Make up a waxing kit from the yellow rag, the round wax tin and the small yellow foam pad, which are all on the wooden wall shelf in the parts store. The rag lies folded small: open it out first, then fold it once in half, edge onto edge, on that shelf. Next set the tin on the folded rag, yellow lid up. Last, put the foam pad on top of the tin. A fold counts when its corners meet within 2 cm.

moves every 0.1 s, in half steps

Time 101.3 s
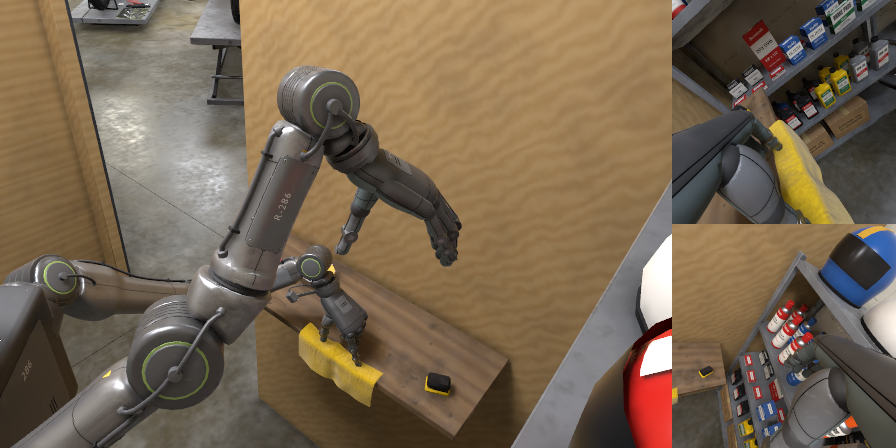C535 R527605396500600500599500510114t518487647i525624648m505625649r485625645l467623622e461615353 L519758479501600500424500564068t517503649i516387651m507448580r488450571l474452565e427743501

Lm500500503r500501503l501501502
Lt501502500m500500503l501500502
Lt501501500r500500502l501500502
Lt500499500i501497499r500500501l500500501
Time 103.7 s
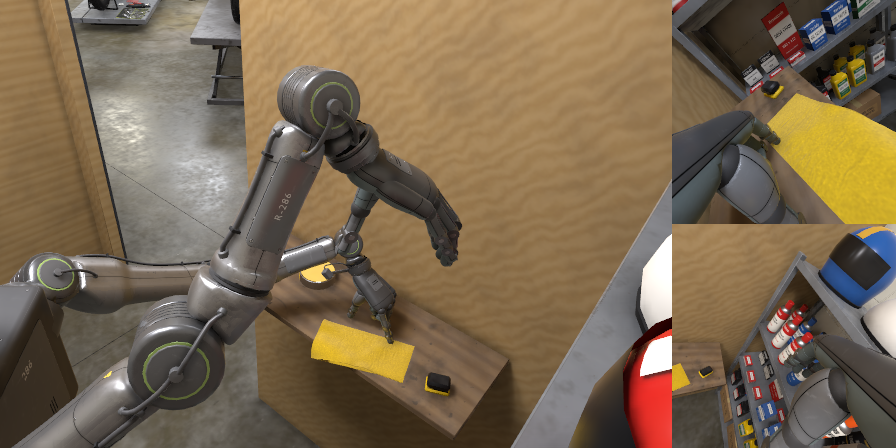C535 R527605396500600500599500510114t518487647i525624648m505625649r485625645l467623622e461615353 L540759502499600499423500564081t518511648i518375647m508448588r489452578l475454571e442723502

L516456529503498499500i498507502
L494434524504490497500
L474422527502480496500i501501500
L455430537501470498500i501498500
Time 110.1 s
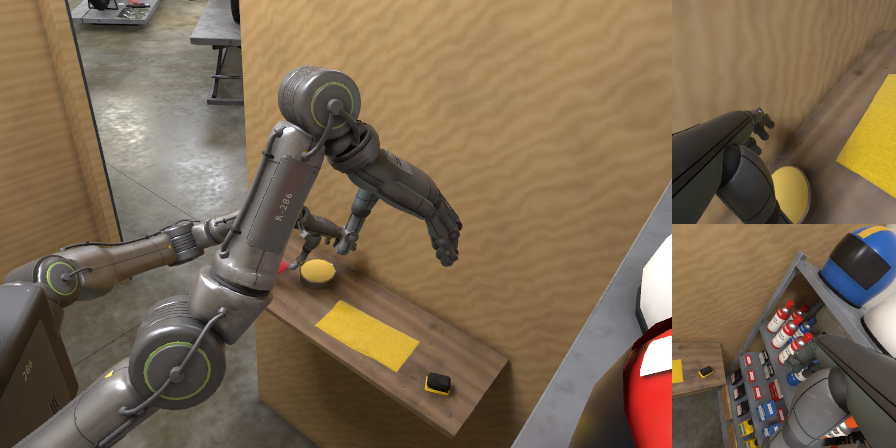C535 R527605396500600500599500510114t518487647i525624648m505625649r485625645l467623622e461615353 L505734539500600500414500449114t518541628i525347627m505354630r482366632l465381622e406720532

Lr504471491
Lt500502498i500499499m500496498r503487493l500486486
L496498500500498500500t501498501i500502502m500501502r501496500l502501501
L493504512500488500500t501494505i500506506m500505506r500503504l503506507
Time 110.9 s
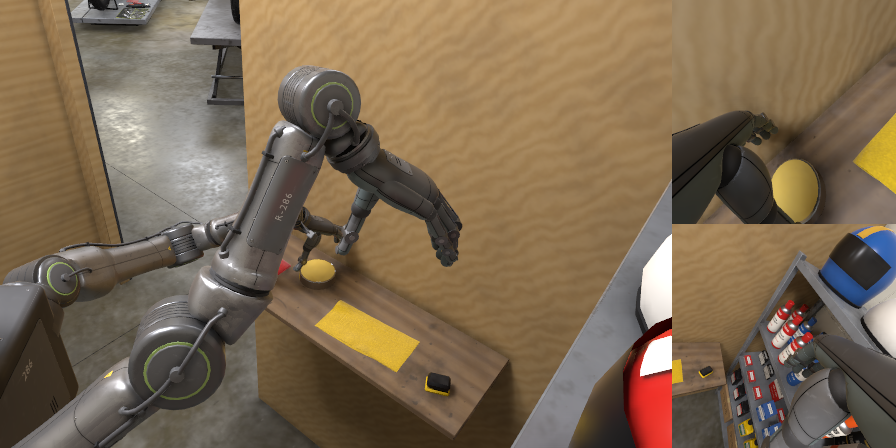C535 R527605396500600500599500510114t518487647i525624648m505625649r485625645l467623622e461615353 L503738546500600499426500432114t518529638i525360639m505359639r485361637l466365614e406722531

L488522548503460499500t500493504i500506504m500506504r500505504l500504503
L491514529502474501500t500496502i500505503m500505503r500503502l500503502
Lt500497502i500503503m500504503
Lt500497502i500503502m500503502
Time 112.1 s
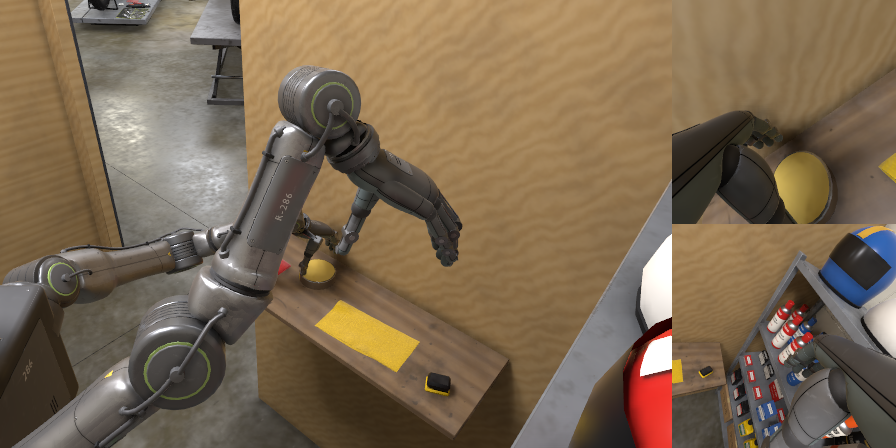C535 R527605396500600500599500510114t518487647i525624648m505625649r485625645l467623622e461615353 L502746551500600500437500422114t518516644i525371645m504369645r485366640l466369617e406726529

L495548497505500496500
L496546495505500496500
L496544495506500497500
L497540496505500496500
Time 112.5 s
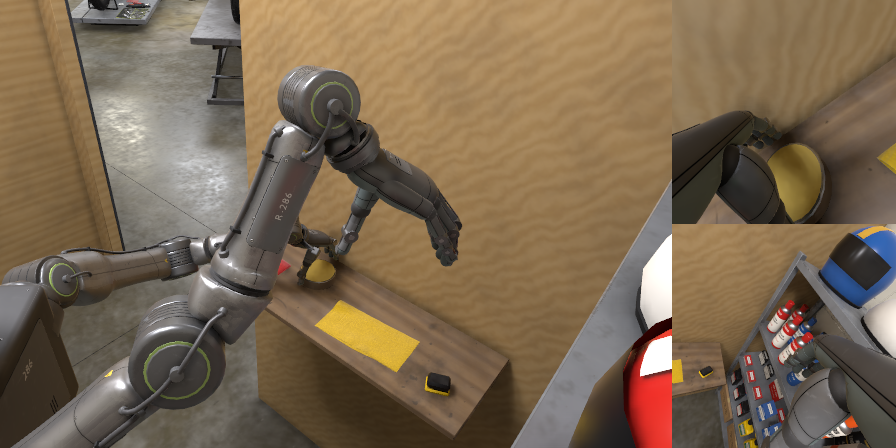C535 R527605396500600500599500510114t518487647i525624648m505625649r485625645l467623622e461615353 L502754551502600503437503423114t518521642i525368644m504368645r485366640l466369617e403731528

L496528498
L497516496502500496500
hold
hold
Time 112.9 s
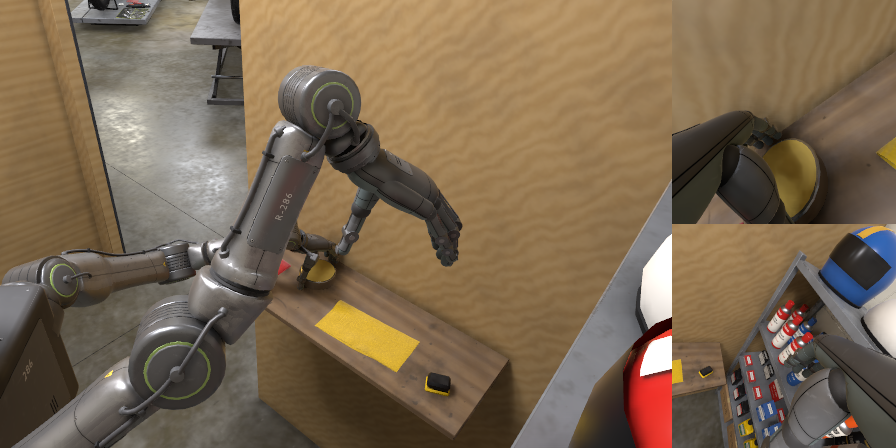C535 R527605396500600500599500510114t518487647i525624648m505625649r485625645l467623622e461615353 L502757551504600504437505423114t518521642i525368644m504368645r485366640l466369617e401734527

hold
Lt500499501i500502501m500501501r500502501l500502502
Lt500495503i500505503m500505503r500506503l500506504
Lt500492505i500508505m500508505r500509504l500508506
Lt500490504i500510504m500510503r500510503l500509505
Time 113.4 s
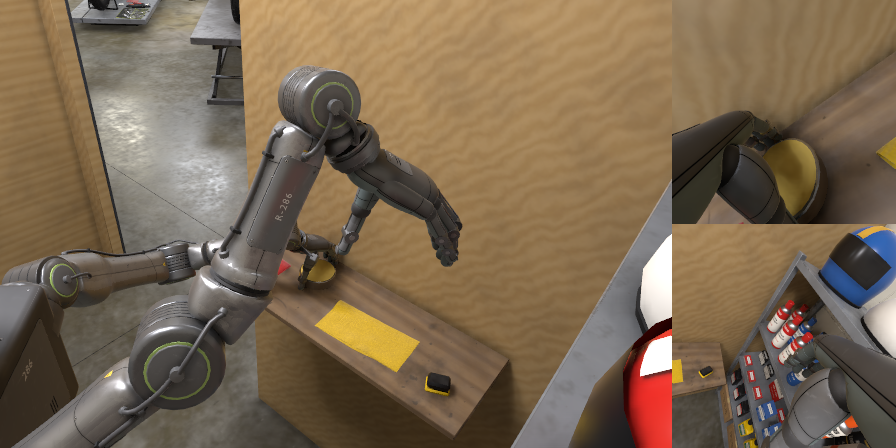C535 R527605396500600500599500510114t518487647i525624648m505625649r485625645l467623622e461615353 L502757551504600504437505423114t517517645i525372646m504372648r485372643l466375621e401734527

Lt500489503i500511503m500511502r500511502l501508505
Lt500490501i500510501m500511500r500510501l501506503
Lt500494501m500510500
Lt500508498i500499500m500504500r500505500l500502501
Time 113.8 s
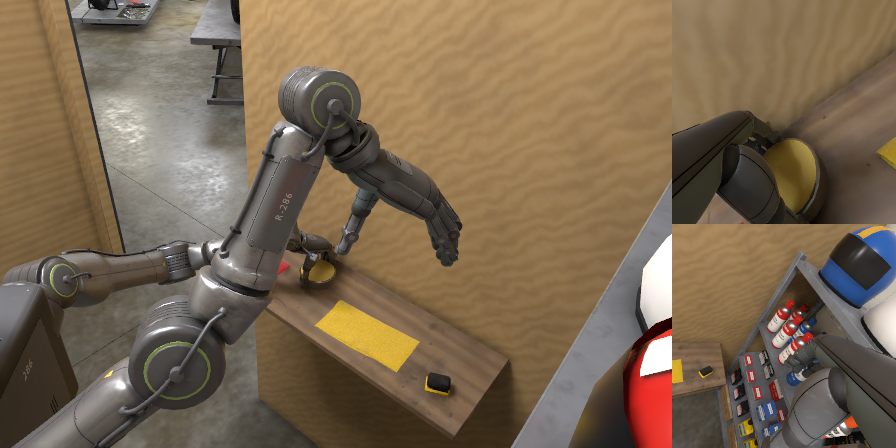C535 R527605396500600500599500510114t518487647i525624648m505625649r485625645l467623622e461615353 L502757551504600504437505423106t517508647i525384649m504385649r485385645l467384626e401734527

Lt500496502i500508501m500505500r500506500l500504502
Lt501484504i500513501m500506500r500508500l500506503
Lt501477505i500515501m500509500l500507503
hold
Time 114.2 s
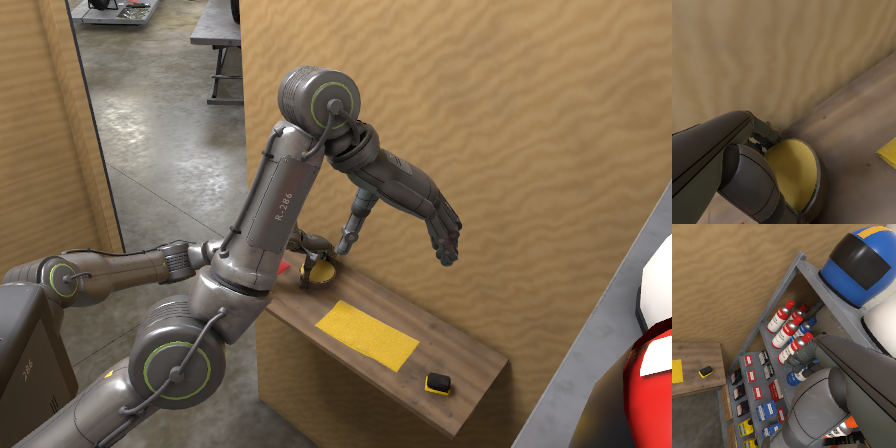C535 R527605396500600500599500510114t518487647i525624648m505625649r485625645l467623622e461615353 L502757551504600504437505423106t518510648i525386649m504386649r485392645l467390629e401734527

Lr500503500
Lt500478504
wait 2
L496468498499500502500
L501440494495502504500
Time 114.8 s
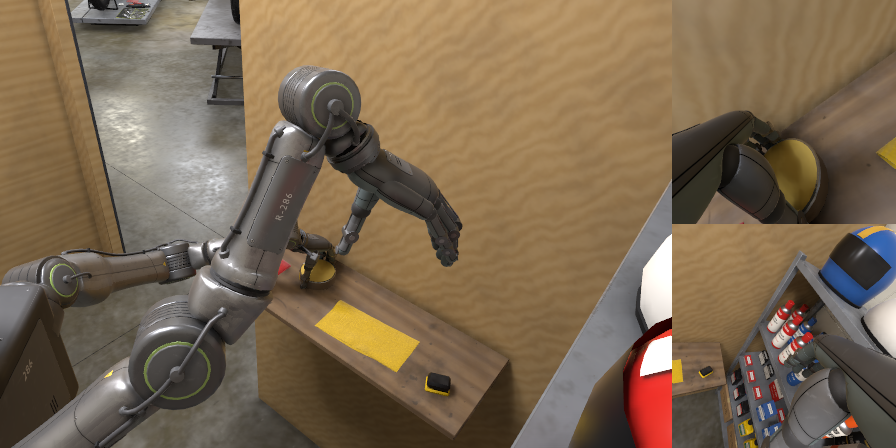C535 R527605396500600500599500510114t518487647i525624648m505625649r485625645l467623622e461615353 L502757551503600503437504423106t518510648i525385649m504386649r485393645l467392629e401733527

L517420473495508504500
L535420444495514504500
L552442412496522503500
L566464390499528502500
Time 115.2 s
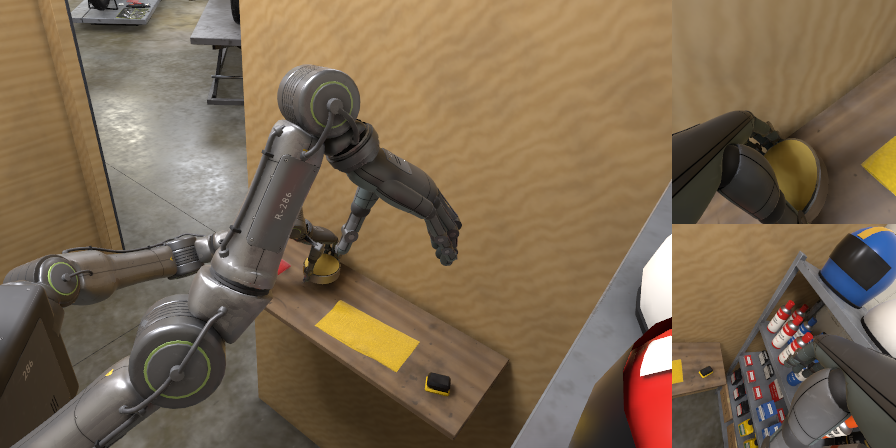C535 R527605396500600500599500510114t518487647i525624648m505625649r485625645l467623622e461615353 L506746545501600500432501426106t518510648i525385649m504386649r485393645l467392629e409728526

L574482379499532502500t499479504i499515501m501510500
L579490374500534500500
L577494373500534500500
L577496373500534500500
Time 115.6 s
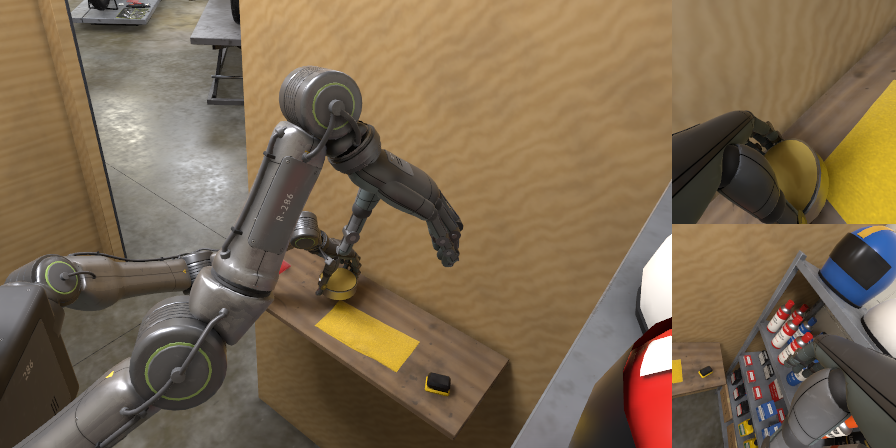C535 R528605396500600500599500510114t518487647i525624648m505625649r485625645l467623622e461615353 L518745526500600500420500439107t518511647i525386649m505386649r485393645l467392629e422733515

L575494372500534500500
L575494372499534497500
L572498380499532497500
L565504392499528497500
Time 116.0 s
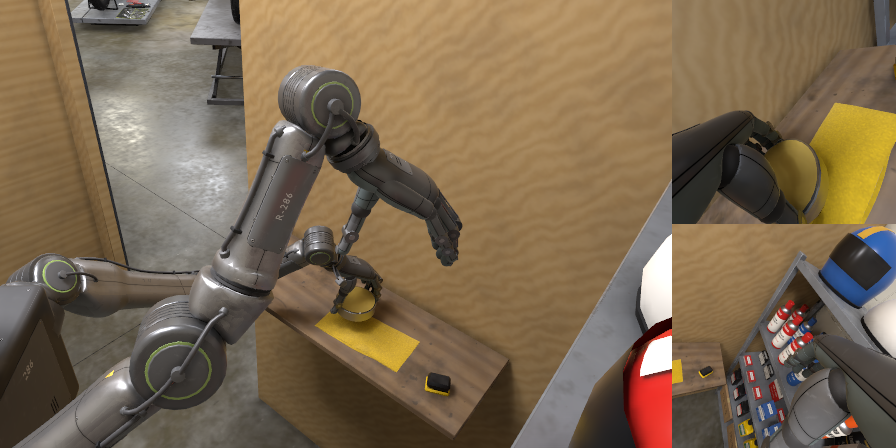C535 R527605396500600500599500510114t518487647i525624648m505625649r485625645l467623622e461615353 L530745507500600500411500455107t518511647i525386649m505386649r485393645l467392629e434736502

L545516420502522496500
L528526447502514496500
L511536472503508495500
L502542488501504494500t498478504m500509500
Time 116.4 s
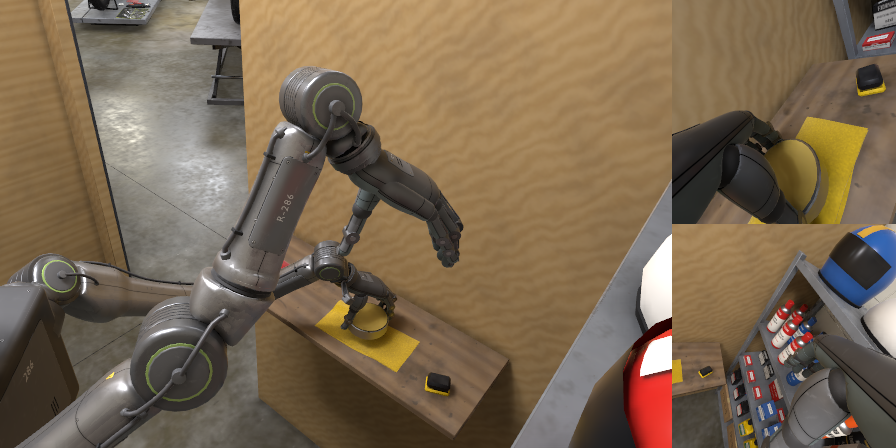C535 R528605396500600500599500510114t518487647i525624648m505625649r485625645l467623622e461615353 L537749497501600501407502464107t518511647i525386649m505386649r485393645l467392629e438738493

L497542494501502494500
L497540496501500494500
L496528495
L498514495
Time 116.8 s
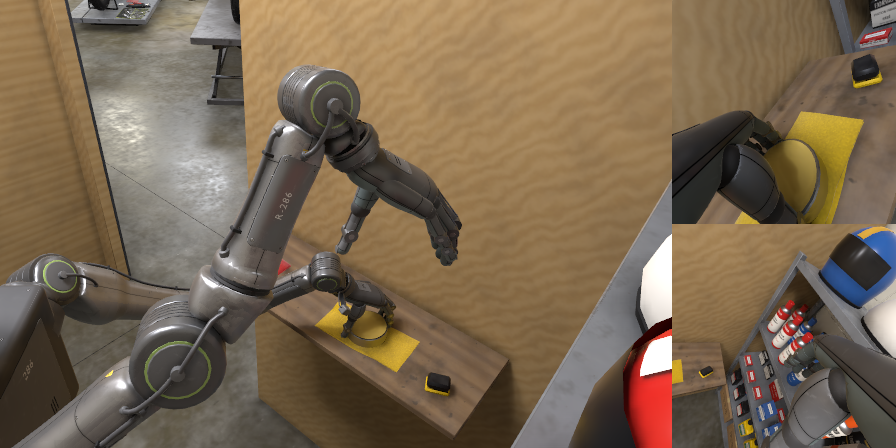C535 R527605396500600500599500510114t518487647i525624648m505625649r485625645l467623622e461615353 L537755497504600501406504465106t517510648i525386649m504386649r485393645l467392629e434743492

hold
L497496496501500498500
hold
Lt501479504
L496498498t501485503i499511501m501507500r501502500
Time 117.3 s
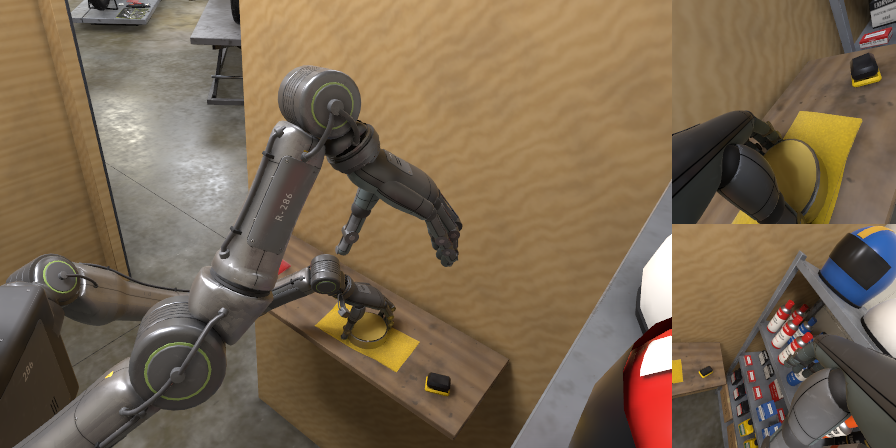C535 R527605396500600500599500510114t518487647i525624648m505625649r485625645l467623622e461615353 L537756496505600501407505465106t516510648i525386649m504386649r485393645l467392629e434744492

Lt500495501i500504500m500502500r500501500
Lt499500500i500499500m500499500r500499500
Lt499501500l500499500
Li500499500m500499500r500498500l500498499
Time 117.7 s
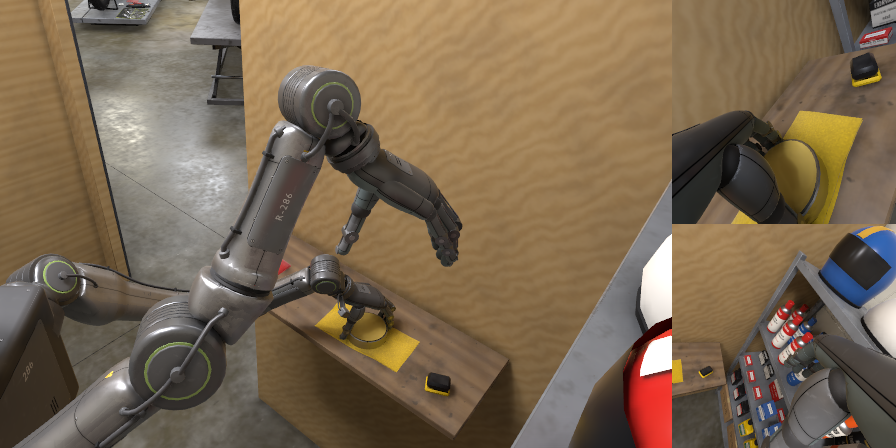C535 R527605396500600500599500510114t518487647i525624648m505625649r485625645l467623622e461615353 L537756496505600502407505465111t516513647i525384649m504385649r485392645l467392629e434744492

Lt500501499i500499500m500499500
Lt500503498i500497500m500497500r500497500l500496498
Lt500508495i500496501m500491500r500492500l500492497
Lt501510494i500487497m500486497r500486500l499486494
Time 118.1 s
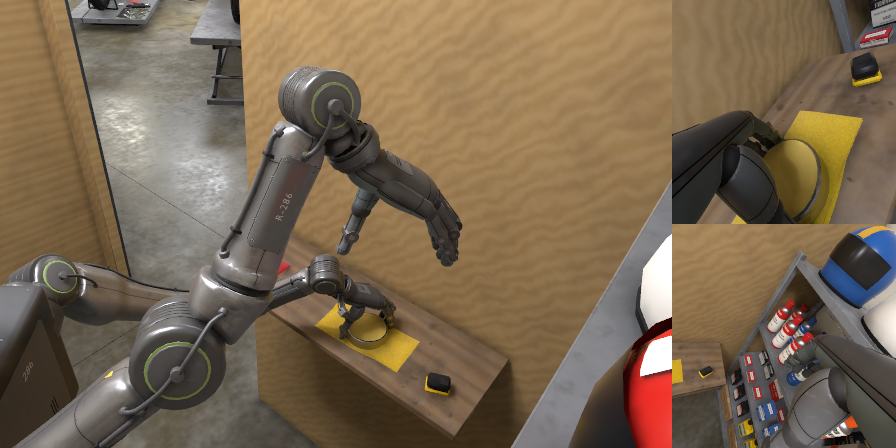C535 R528605396500600500599500510114t518487647i525624648m505625649r485625645l467623622e461615353 L537757496505600502407505465114t516518644i525379649m504378649r485385645l468389628e434744492

Lt501507496i500489496r500485499l499485493
Lt501503499r500487497l499487493
Lt501500501r500492497
Lt501498501l500496497
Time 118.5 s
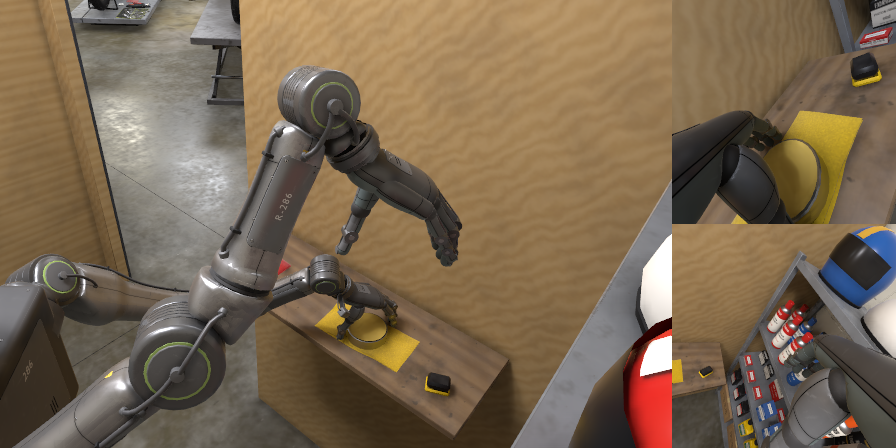C535 R527605396500600500599500510114t518487647i525624648m505625649r485625645l467623622e461615353 L537756496505600502407506465114t518522642i525370645m504370646r485370642l467373620e434744492

Lt500498501l500498498
Lt500497502l500497498
hold
hold
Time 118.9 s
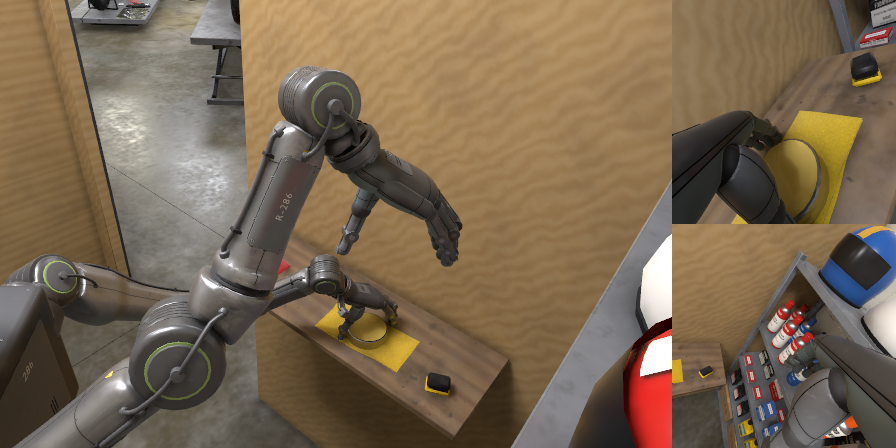C535 R527605396500600500599500510114t518487647i525624648m505625649r485625645l467623622e461615353 L537757496505600502407505465114t518519644i525369645m504370646r485369642l467371618e434744492

Ll500499500
hold
L499494497
L499472497499500502500
L500446496500500504500t500498501i500503501m500502501r500503501l500502501
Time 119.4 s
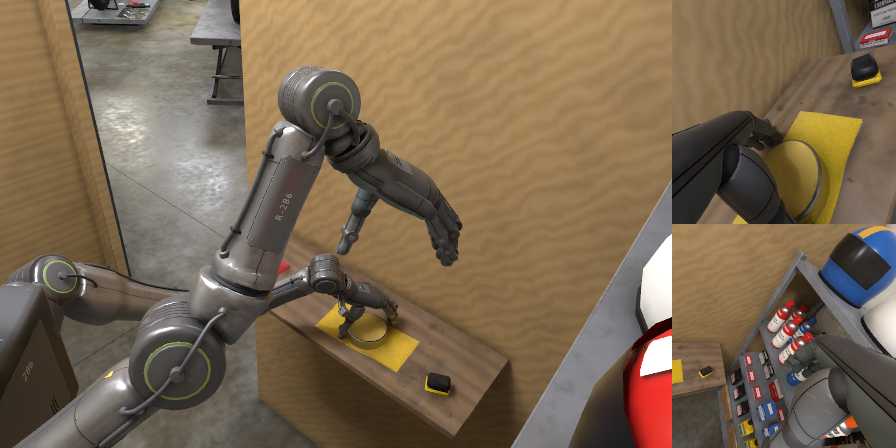C535 R527605396500600500599500510114t518487647i525624648m505625649r485625645l467623622e461615353 L537755496505600501407505465114t518519644i525370645m504370646r485369642l467371618e434744492

L507420490499504506500t500494503i500506503m500506503r500506503l500505504
L519410476497510505500t500491504i500509504m500509503r500509503l500507505
L545426449497522501500t500489503i500510503m500510501r500510502l500508505
L574448422500532496500t500489501i500510501m500511500r500511500l500508504
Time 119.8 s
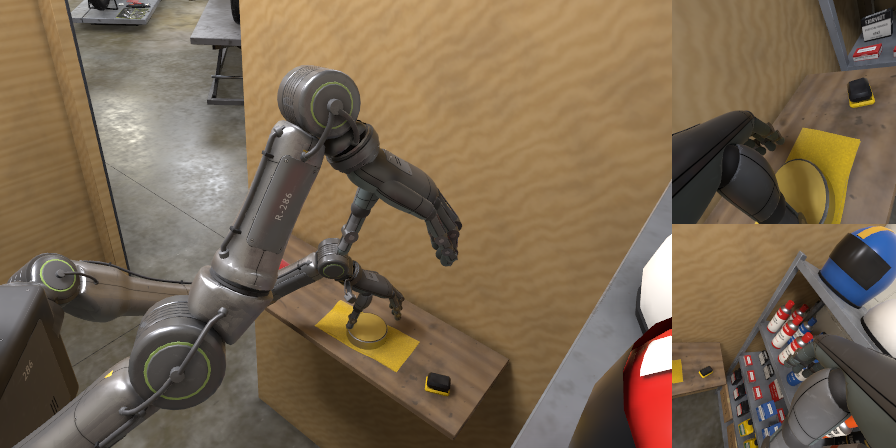C535 R527605396500600500599500510114t518487647i525624648m505625649r485625645l467623622e461615353 L541743492503600500404503471109t518508648i525381649m504381649r485380645l467381624e441736492

L595470399500542491500t500492500i500509500m500511500r500510500l500508504
R497500494 L606482387500548487500t500495500i500509500m500511500r500510500l500505502
L609486382501550485500t500494500i500505500m500505500r500505500l500504502
L609490382501552482500t500494500i500506500m500504500r500505500
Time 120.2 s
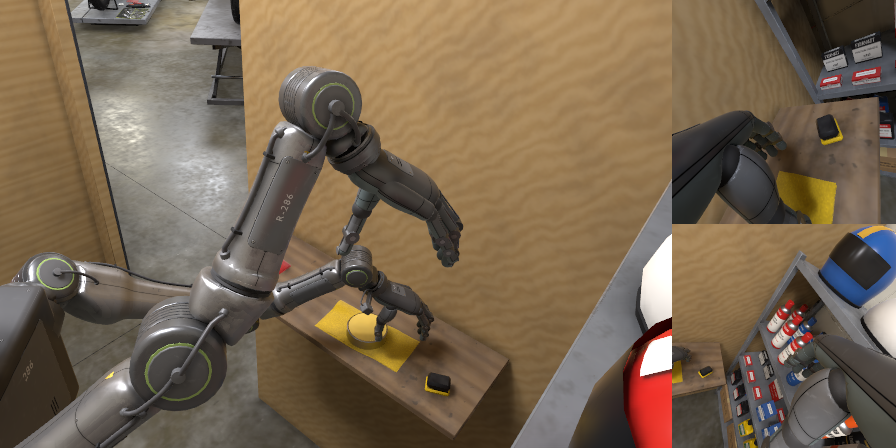C535 R528605396500600500599500510114t518487647i525624648m505625649r485625645l467623622e461615353 L556741478507600499401507492091t518501648i525391649m504392649r485391645l467388628e451729482

L608490383501550482500t500495500l500503501
L602490391500548484500t500497500i500502500
L586492408500540487500t500492500i500504500m500503500
L564492428499530488500t500499500i500500501m500501500l500501501
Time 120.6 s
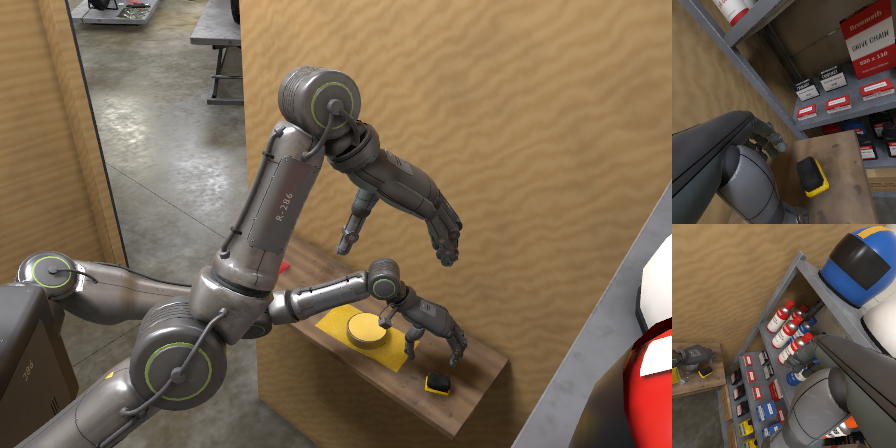C535 R528605396500600500599500510114t518487647i525624648m505625649r485625645l467623622e461615354 L574739459514599496403514521079t518492648i525396649m504395649r485393645l467391629e461719470

L538496455500518491500i500499500l500500501
Lm500499500
Lt500501500
hold
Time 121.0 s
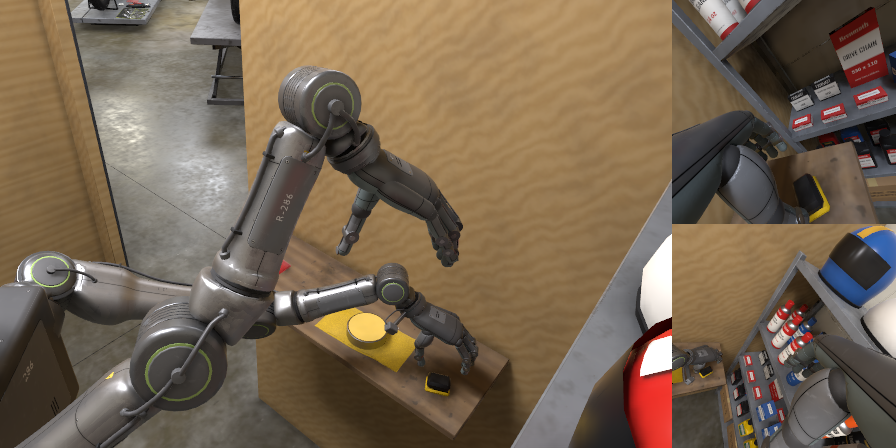C535 R527605396500600500599500510114t518487647i525624648m505625649r485625645l467623622e461615354 L578739455517598495405517526082t518494648i525394649m504394649r485393645l467393630e464714467

hold
hold
L497516496
L499536497502500501500
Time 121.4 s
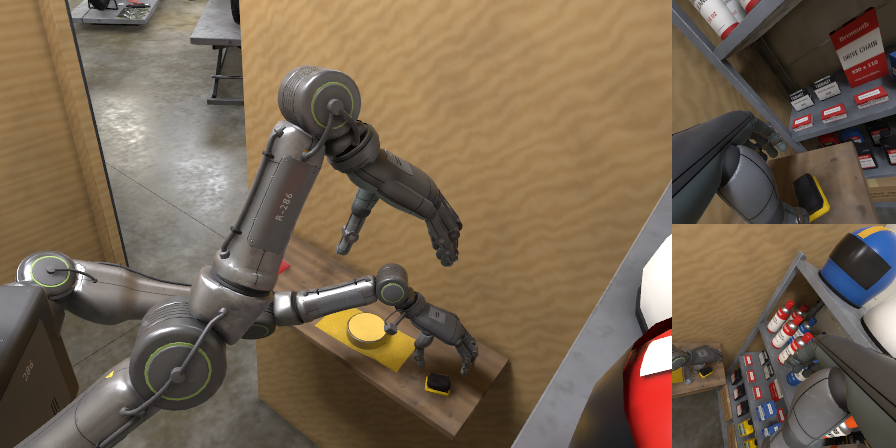C535 R527605396500600500599500510114t518487647i525624648m505625649r485625645l467623622e461615354 L578739455517598495405518526082t518494648i525394649m504394649r485393645l467393630e464715467

L498550499502500505500
L500552500502500508500
L499548497503500511500
L498544495505500512500
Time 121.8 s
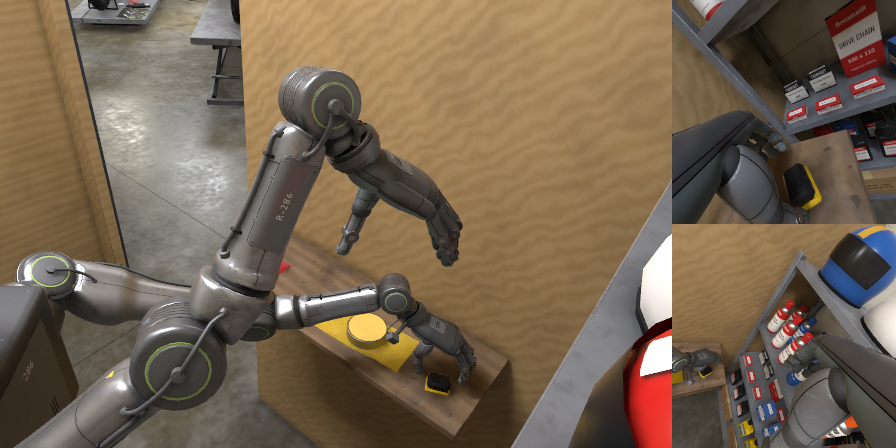C535 R528605396500600500599500510114t518487647i525624648m505625649r485625645l467623622e461615354 L579748456513599496405514526082t518494648i525394649m504394649r485393645l467393630e464715465

L498542495504500514500
L498536495504500514500
L496526495
hold
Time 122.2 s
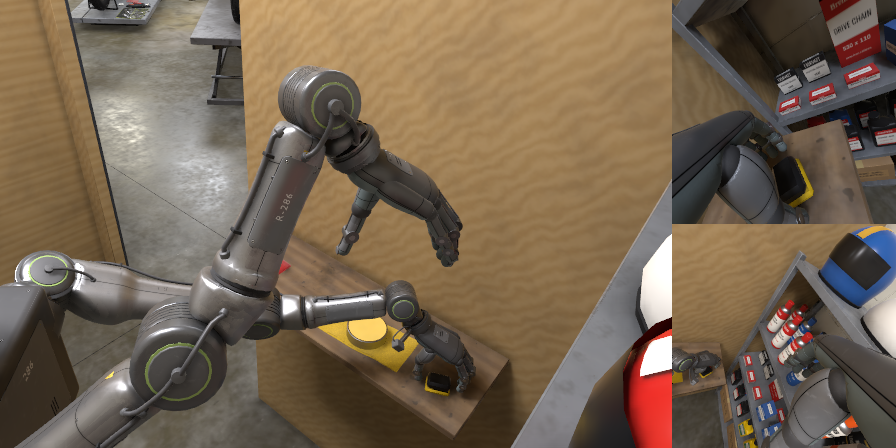C535 R528605396500600500599500510114t518487647i525624648m505625649r485625645l467623622e461615354 L579755455506600498404506527082t518494648i525394649m504394649r485393645l467393630e467709462

hold
hold
hold
hold
hold
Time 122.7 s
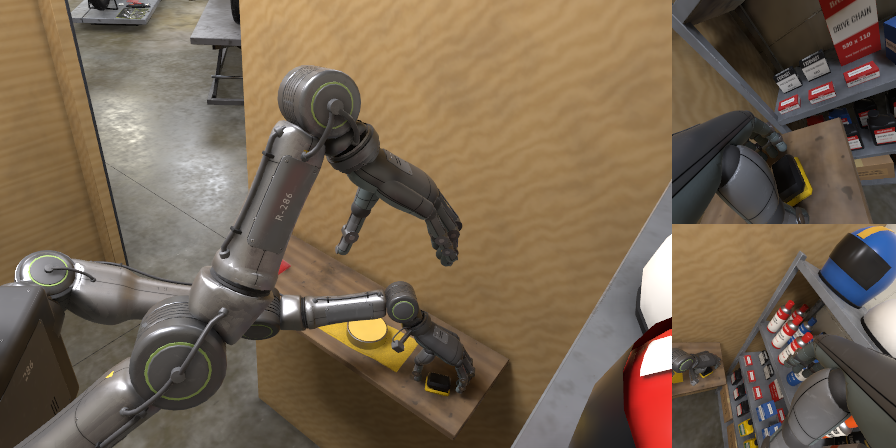C535 R527605396500600500599500510114t518487647i525624648m505625649r485625645l467623622e461615354 L579755456505600498404506527082t518494648i525394649m504394649r485393645l467393630e467709462

L495496497
Lt500496500i500504500m500504500r500503500l500503500
Lt500492500i500507500m500507500r500507500l500506500
Lt500490500i500510500m500510500r500510500l500508500
Lt500489500i500510500m500510500r500511500l500507499
